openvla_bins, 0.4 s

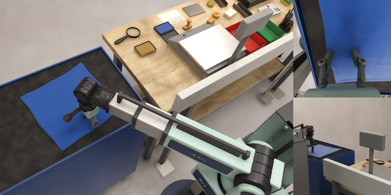R -242 96 1129, -13 54 83, -68 -66 32, 56. Base. Camera 1117, 12 -54 -83

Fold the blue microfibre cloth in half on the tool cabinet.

127 127 129 127 128 128 130 128 128 128
